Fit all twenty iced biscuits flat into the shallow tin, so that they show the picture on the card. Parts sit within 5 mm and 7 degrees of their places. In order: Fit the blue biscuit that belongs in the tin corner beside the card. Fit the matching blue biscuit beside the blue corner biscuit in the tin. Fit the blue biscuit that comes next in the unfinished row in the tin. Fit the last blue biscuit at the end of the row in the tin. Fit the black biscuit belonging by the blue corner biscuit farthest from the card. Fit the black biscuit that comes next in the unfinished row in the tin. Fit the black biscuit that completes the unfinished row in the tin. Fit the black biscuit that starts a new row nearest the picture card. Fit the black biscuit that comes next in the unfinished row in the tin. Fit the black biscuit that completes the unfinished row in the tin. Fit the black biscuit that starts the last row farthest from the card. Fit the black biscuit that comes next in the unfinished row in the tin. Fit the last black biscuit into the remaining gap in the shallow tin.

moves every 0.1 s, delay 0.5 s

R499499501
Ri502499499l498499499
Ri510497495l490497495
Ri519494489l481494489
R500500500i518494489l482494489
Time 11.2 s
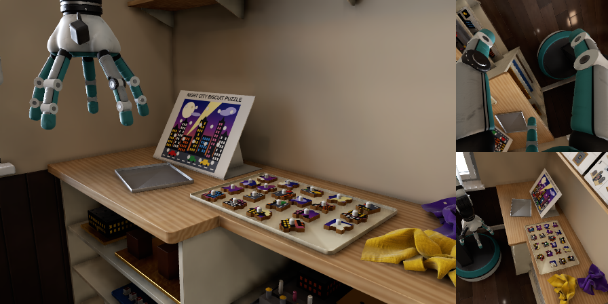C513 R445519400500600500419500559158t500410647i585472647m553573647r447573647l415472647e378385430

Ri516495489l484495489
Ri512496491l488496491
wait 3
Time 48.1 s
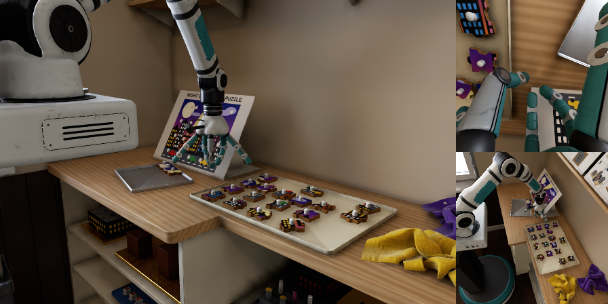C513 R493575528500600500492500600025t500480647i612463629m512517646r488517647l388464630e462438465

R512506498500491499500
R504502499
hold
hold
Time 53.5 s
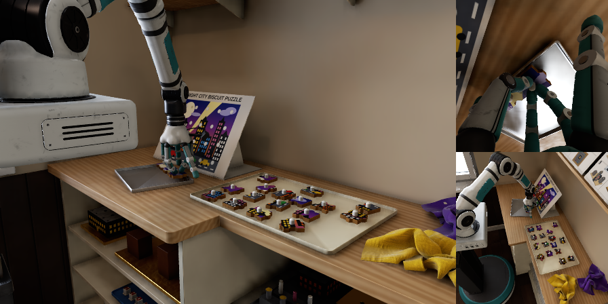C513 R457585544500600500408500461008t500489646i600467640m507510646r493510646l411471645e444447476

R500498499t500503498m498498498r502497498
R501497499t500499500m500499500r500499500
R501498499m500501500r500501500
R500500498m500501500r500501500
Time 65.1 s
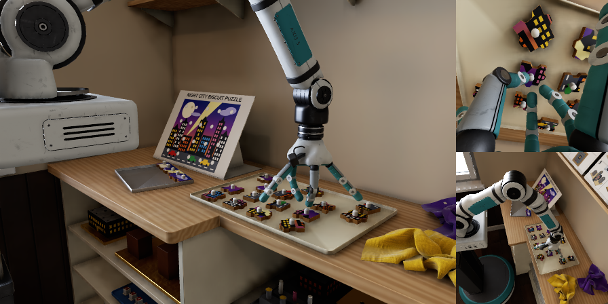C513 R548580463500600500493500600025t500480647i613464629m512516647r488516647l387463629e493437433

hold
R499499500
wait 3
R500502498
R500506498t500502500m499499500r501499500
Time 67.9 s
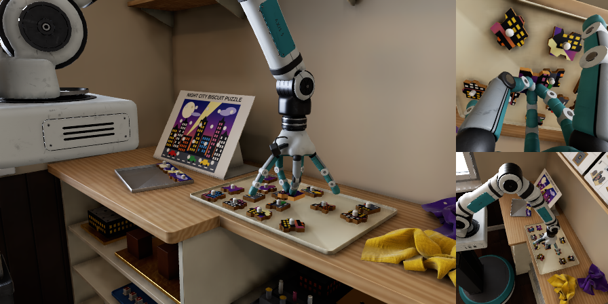C513 R534574472500600499497501600007t500489645i599468640m507509646r493509646l401468640e482429439

R446497535501504500500l503501501
R447497535501504500500
R448499535500504501500i499500500r505493495l503501501
R449499535500504501500
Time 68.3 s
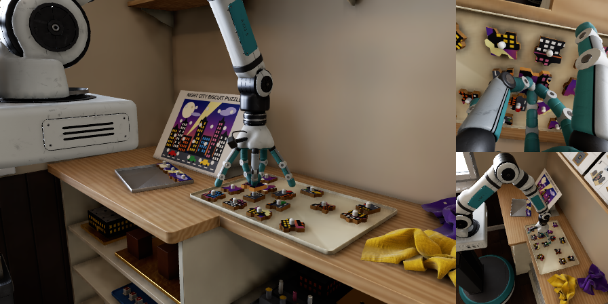C513 R511575489500600499503501600007t500489645i592470644m507509646r493509646l406469643e471427448

R448499534501504501500
R448499533501504501500
R450501532501504501500
R458504528501503500500
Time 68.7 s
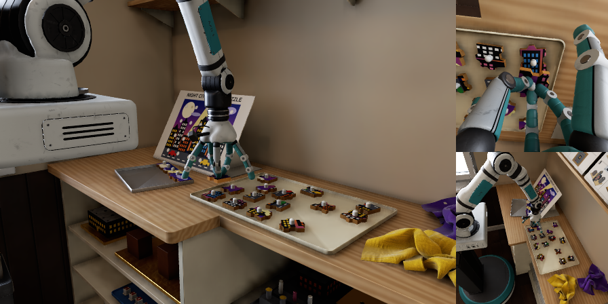C513 R488574504501600500510500600007t500489645i591471645m507509646r493509646l409470644e458426456

R468508522500502500500
R481512513500502501500
R492514506
R498512501
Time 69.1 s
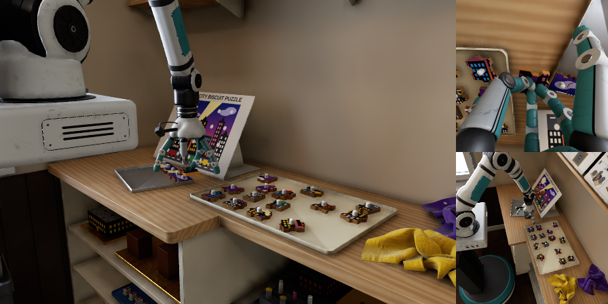C513 R462574521500600500517500599007t500489645i590471645m507509646r493509646l410471645e446429464

R500508499
hold
hold
hold
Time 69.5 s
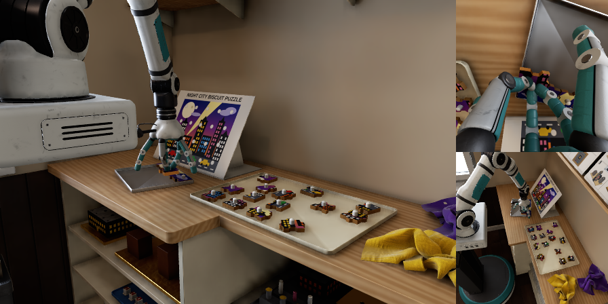C513 R452579528500600499520501598007t500489645i590471645m507509646r493509646l410471645e441434469

R500499499
hold
R500499499501502500500
R501499499501504500500
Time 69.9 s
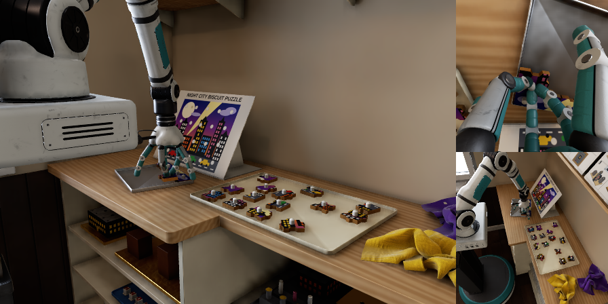C513 R452582528500600499519501598007t500489645i590471645m507509646r493509646l410471645e442436470

R501500499500503500500
R500501499
R500503499
R500504498
R501504498
R501504498
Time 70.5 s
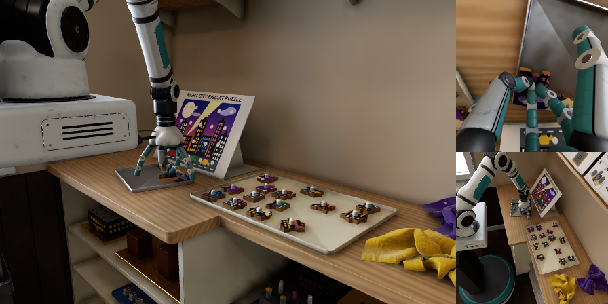C513 R452582528500600500523500597007t500489645i590471645m507509646r493509646l410471645e442436470

R501503499
hold
hold
hold
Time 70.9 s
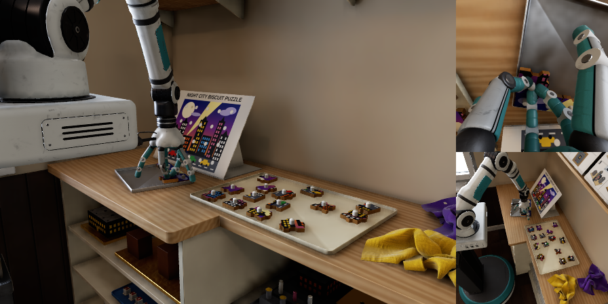C513 R453584528500600500523500597007t500489645i590471645m507509646r493509646l410471645e442437471

hold
hold
R500498498
Ri499500500m493494495l501500500
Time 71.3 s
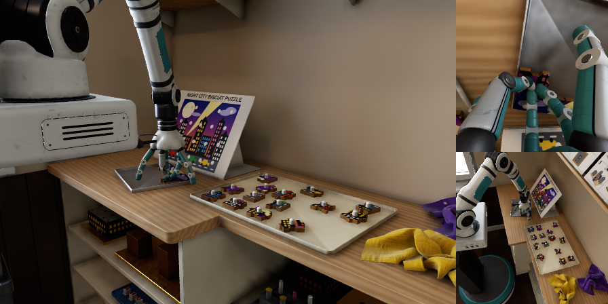C513 R453585528500600500523500597007t500489645i590471645m507509646r493509646l410471645e442438472

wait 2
R500500498t500505497m496496497r503496497
Rt500501499m499499499r501499499
R499500499t500499500m501500500r500501500
R499500499m500501500
Rt500499500m500501500r500501500
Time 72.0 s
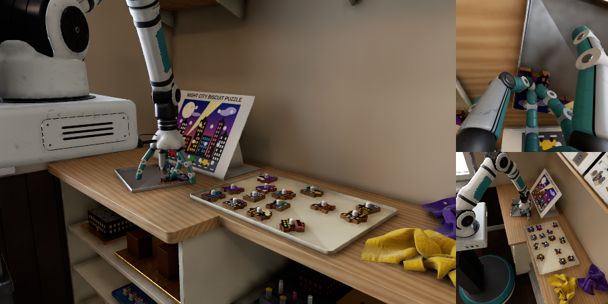C513 R453585528500600500523500597007t500489645i589471645m506509646r493509646l411471645e442438471

R500498499m500501500r499501500
R500494499t500496500i502499499m503504500r497503500l498500499
R501490499t500494500i510497495m504505500r497505500l489497494
R503484498i513496492r497504500l484495491
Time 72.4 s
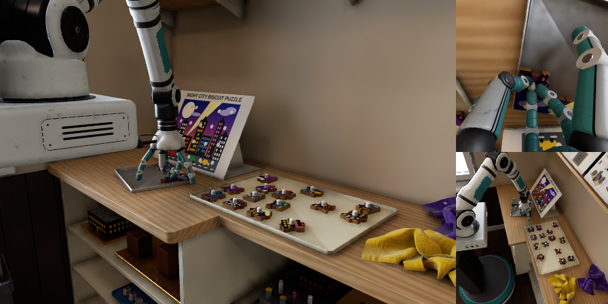C513 R453586528500600500523500597010t500487646i589471645m508510646r492510646l411471645e442438472

R507480496t500497501i516495490m502503501r498503501l482494489
R516479493i514496490l487496491
R526481489t500499501i511497492l492497493
R539487485l495499496
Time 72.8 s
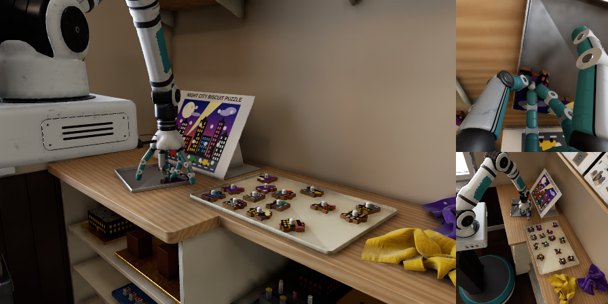C513 R453584528500600500523500597015t500484646i590471644m509512646r491512646l410471644e442437471

R548493482500501500500i504499497l497499497
R552497479
R552499478
R551501480500501499500
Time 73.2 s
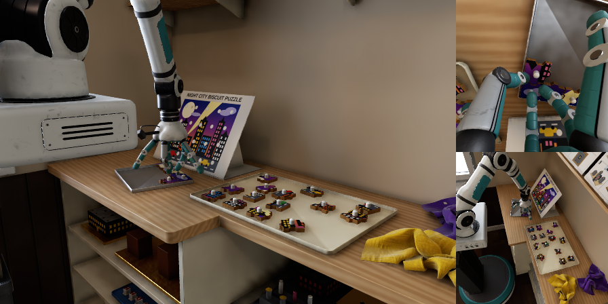C513 R458577526500600500523500597024t500480646i607465634m512516647r488516647l391465633e445431466

R548503482
R541507484
R532509487
R519508491
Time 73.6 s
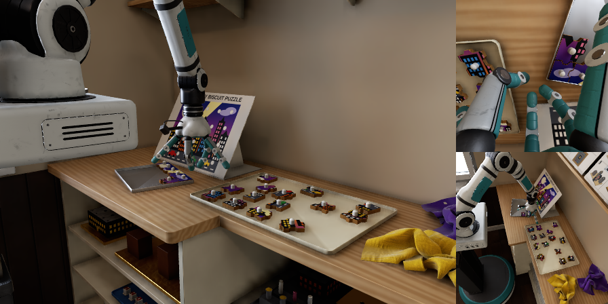C513 R479574519499600500524500597024t500480647i613464629m512516647r488516647l388464630e457430461

R509506495
hold
R501500498
hold
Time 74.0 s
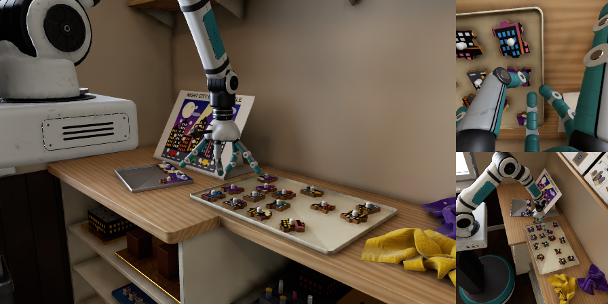C513 R499577512499600500525500597024t500480647i613464629m512516647r488516647l388463629e467434458

hold
R499502499
R499507498t500502500m499499500r501499500
R499512497t500503499i499500500m498497499r502498499l501500501
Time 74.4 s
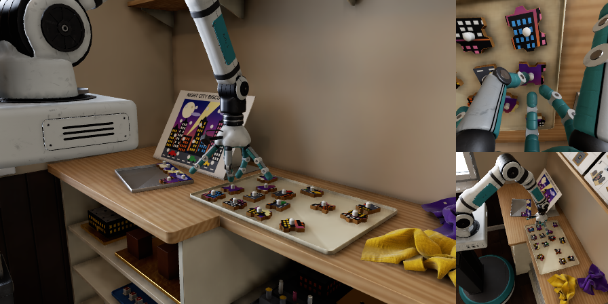C513 R503579510500600500525500597024t500480647i613464629m512516647r488516647l388463629e468435459

R499514497t500501500i500499500m499499500r501499500l499500500
R499511498t500504500m498497500r502496500
R499505499t500504500i501500499m497496500r502496500
Rt500505500r503496500
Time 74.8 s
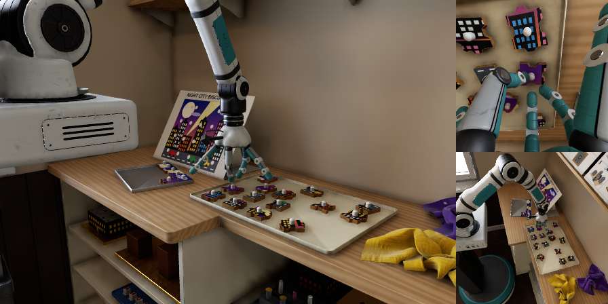C513 R503580510500600500525500597024t500480647i613464629m512516647r488516647l388463629e469436459

R500499498t500505500m497496500r503496500
R500499498t500501499m499498499r501499499
Rt500505497i497501502m497495497r504495497l503501502
R500495499t500509494i494502505m495493494r506492494l506502505
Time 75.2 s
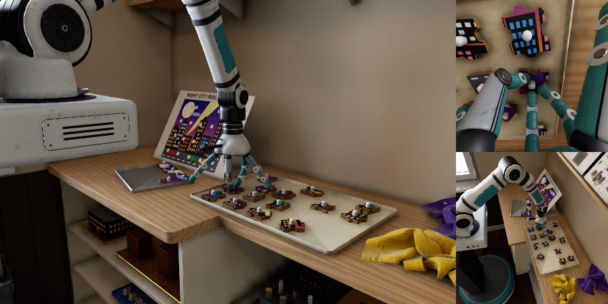C513 R503586510500600500525500597016t500484647i613463629m509513647r490513647l387463629e470439461

R499489499t500511494i494502505m494493495l506502505
R498483498500498500500i494502505l506502505
R496480499500494500500i494502505r505493495l506502505
R488479500500485500500i494502504r505492495l506502505
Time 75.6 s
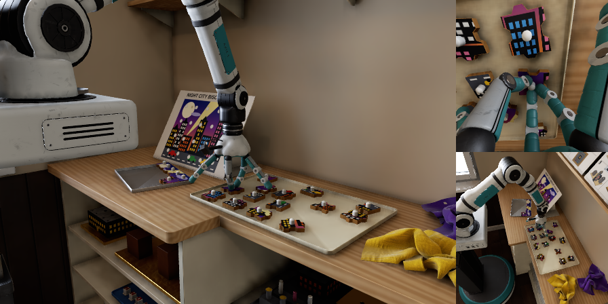C513 R503586510500600500525500597010t500487646i613464629m507510647r492511647l387463629e470439461

R478481501500474500500i494502504l506502504
R470487504500462500500i493502504l506502504
R464494506500454500500i494502504l507502504
R461498507500450500500i494502503l507502504
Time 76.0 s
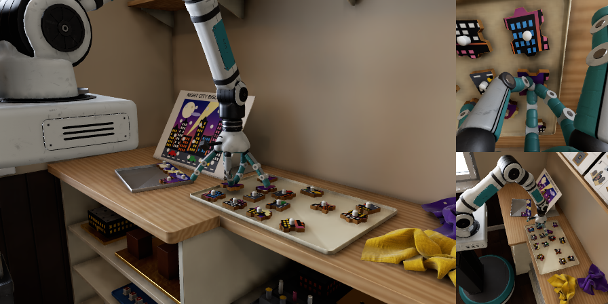C513 R502581510500600500522500597007t500489645i606466635m507509645r493510646l394466635e468435459

R461498509500448501500i495501503l507502504
R463498512500447501500i495501503l506502503
R464499515500448500500
R465499517500448500500i496501502l503501501
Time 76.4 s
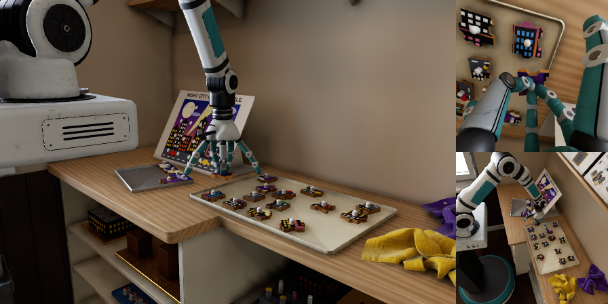C513 R489574511500600500468500595007t500489645i597469640m506509645r493510646l402468641e460429458

R466499520500448500500
R468499522500448501500
R469499523500447501500
R470498525501448501500
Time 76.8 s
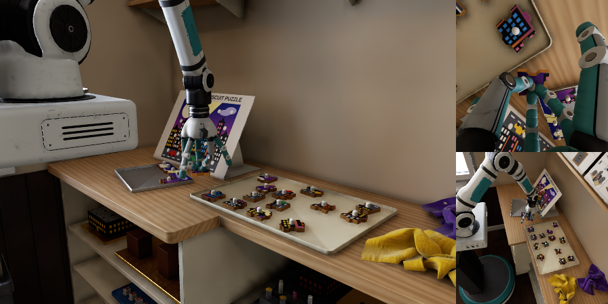C513 R473574517500600500410500543007t500489645i592470644m506509645r493510646l410471645e452428461

R471499526501451500500
R477504523501459500500
R483509518500468500500
R490512512500480501500
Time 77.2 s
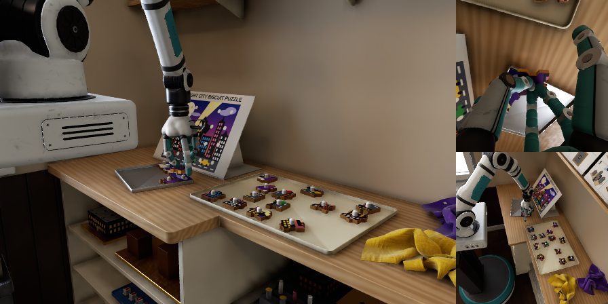C513 R460574525500600499403500475007t500489645i589471645m506509645r493510646l411471645e444431466

R495513506501491501500
R499512501501497500500
R500508499
hold
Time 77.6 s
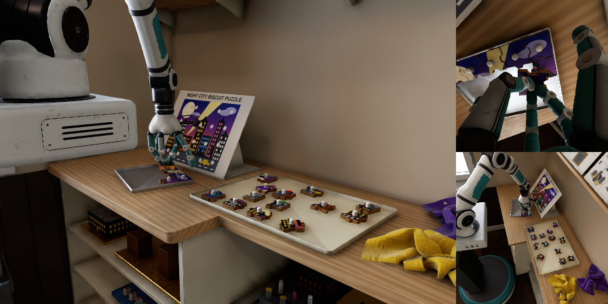C513 R449576536501600500441500419007t500489645i589471645m506509645r493510646l411471645e438436471

R500500499
hold
hold
hold
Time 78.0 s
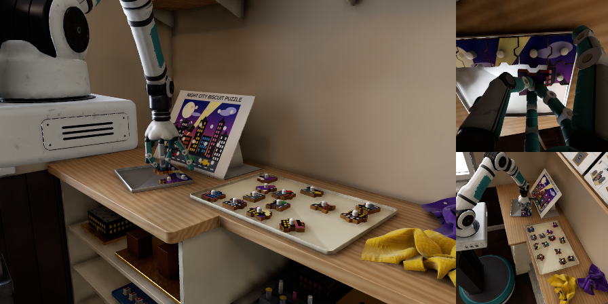C513 R447581539500600500453500412007t500489645i589471645m506509645r493510646l411471645e438441474

hold
R500498498500501500500
R500500499
R500503499
R500505499
R500505499
R500504499
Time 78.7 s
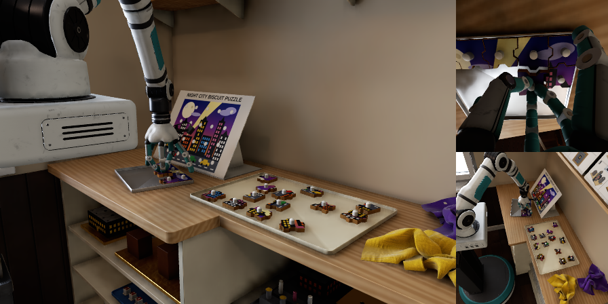C513 R447582539500600500453500412007t500489645i589471645m506509645r493510646l411471645e438441474

R501504499
R501503499
hold
hold
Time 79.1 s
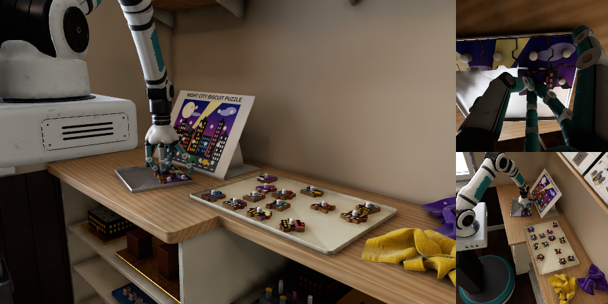C513 R447584539500600500452500412007t500489645i589471645m506509645r493510646l411471645e438442475

R500499498t500508495m495495496
R500499497500501500500t500504498m498498499r502497498
Rt500499500m501500500r500501500
hold
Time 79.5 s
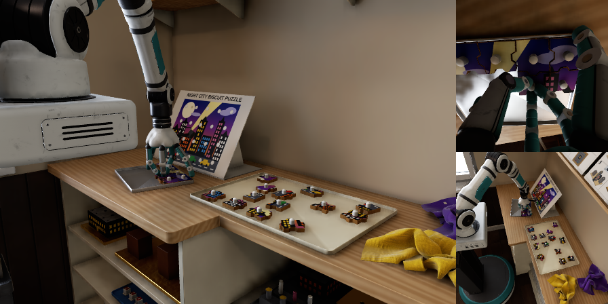C513 R447586539500600500452500412007t500489645i589471645m506509645r493510646l411471645e439444476

Rm500501500r500501500
Rt500499500m500501500r499501500
R500494499t500498500m501502500r499501500
R500489498t500494500i504499498m504505500r496505500l496499498
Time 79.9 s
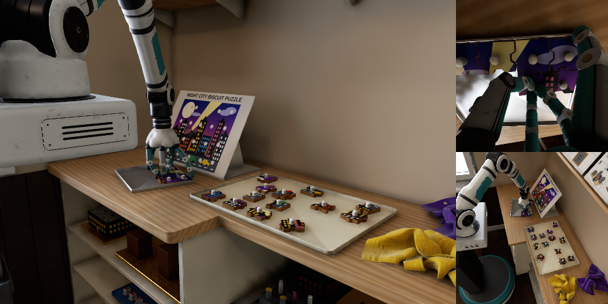C513 R447586539500600500451500413010t500487646i589471645m507510646r492511646l411471645e439443475

R501483497i514496492m504505500l486495492
R504479493500502500500i516495491l484495491
R513479484500507500500t500498501i515495490m502503501l487496492
R523482474500511500500i511497491l489497492
R533488465500515500500i507498494l492497493
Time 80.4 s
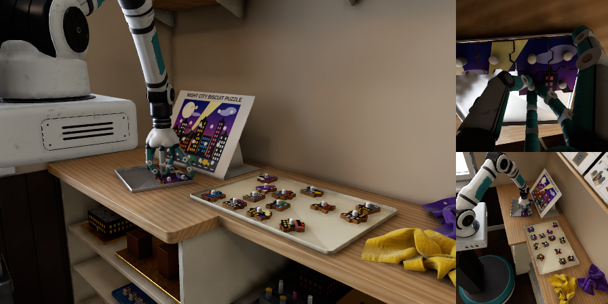C513 R447584539500600500451500413013t500485646i589471645m508511646r491512646l411471645e438442475

R540493458500518500500i505498496l494498495
R544497455500520500500l497499497
R544498453500520500500i501500499
R544499452499520500500
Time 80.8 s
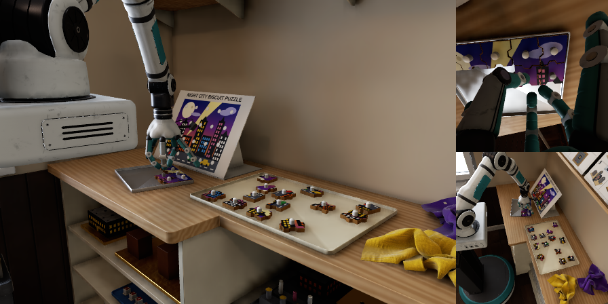C513 R451576534500600500445500416024t500480646i606465635m511516646r488516646l395466636e441434469

R543500452499520499500i501500499l497499497
R543501452500521499500i503499497
R542501453500521499500
R542500453499520500500
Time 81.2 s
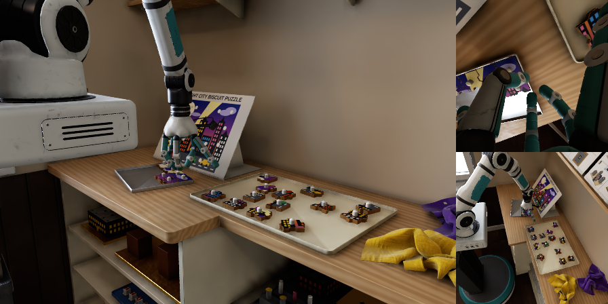C513 R469574517500600500424500435024t500480647i612463630m512516647r488516646l388464630e452427460

R543500453499520500500l498499498
R544502453500520499500
R542504455500519499500
R535507462499516500500l500500499
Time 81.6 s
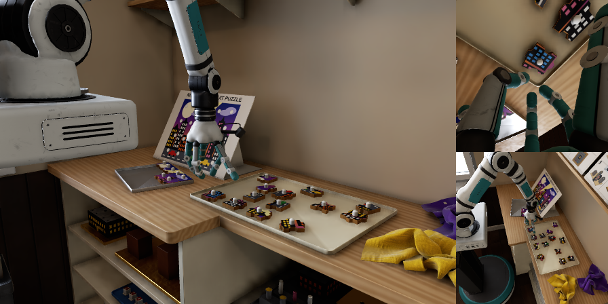C513 R489574496500600501408500462025t500480647i611464631m512516647r488516646l389464631e463424450

R527510471499513499500
R517509482499508499500
R508505491l498500498
R503502496500501499500l498499498
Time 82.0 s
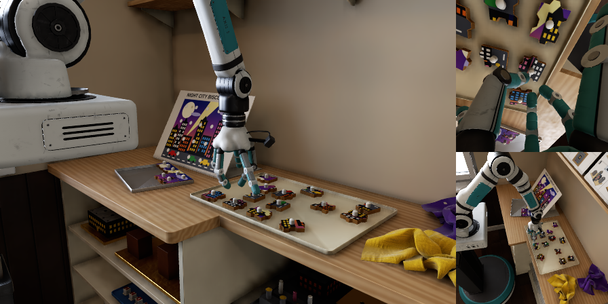C513 R510576474500600501400500495025t500480647i612464630m512516647r488516646l387463629e474424440

Rl498499498
R499500499500500500500
Rl496499496
R500499499
